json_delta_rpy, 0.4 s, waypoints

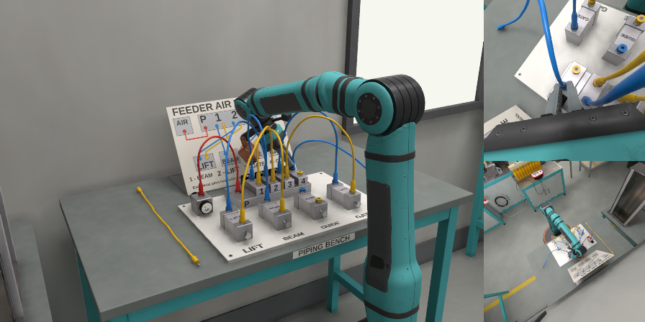R 564 52 99, -33 -47 -82, -82 57 1, 11. Camera -724 596 623, 90 -27 -35, -29 -96 -3

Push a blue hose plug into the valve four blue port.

{"arm": {"position": {"x": -0.3, "y": 0.3, "z": -2.1}, "rotation": {"roll": 0.0, "pitch": 0.1, "yaw": 0.0}, "grip": 0.24}}
